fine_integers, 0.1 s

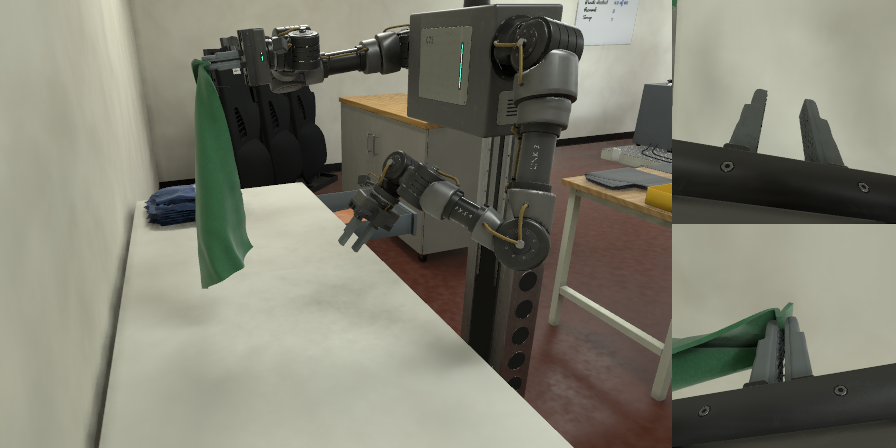R 678 -18 1407, 99 5 -9, 9 0 100, 4. L 411 83 999, 58 -13 -81, -82 -7 -57, 32. Base. Camera 787 1028 1446, -32 -88 -36, -94 35 -2
67796,-1762,140740,12462,13124,12040,421,41141,8283,99915,-19401,18924,-7571,3186,0,0,0

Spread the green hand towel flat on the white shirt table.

68343,-1049,140422,12860,12520,11484,0,41124,8275,99927,-19399,18927,-7575,3186,-3,-1,-1
